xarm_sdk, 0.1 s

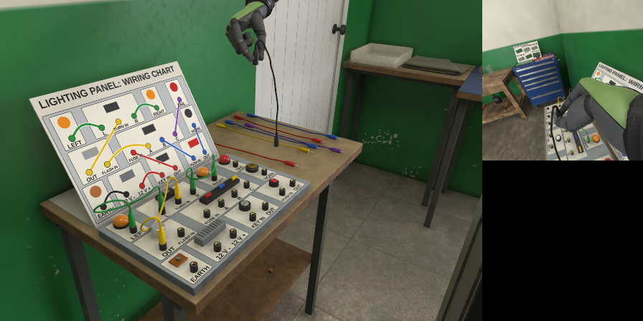R 393 -356 1156, -19 67 -72, 96 28 1, 0, tips 15 37 124, 16 59 126, 7 45 63, -10 44 55. Camera 545 453 1332, -13 -87 -47, -99 15 1
arm.set_servo_cartesian([393.4, -355.9, 1155.6, 179.5, -44.2, 106.7])
arm.set_gripper_position(3)
arm.move_thumb(15.2, 36.7, 124.3)
arm.move_index(15.8, 59.1, 125.9)
arm.move_middle(6.6, 45.1, 62.6)
arm.move_ring(-10.0, 43.7, 55.0)

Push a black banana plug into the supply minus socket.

arm.set_servo_cartesian([404.6, -342.3, 1156.4, 179.7, -44.2, 108.5])
arm.set_gripper_position(1)
arm.move_thumb(16.7, 50.6, 120.1)
arm.move_index(18.0, 45.0, 121.1)
arm.move_middle(6.6, 45.0, 63.4)
arm.move_ring(-9.9, 43.2, 55.4)
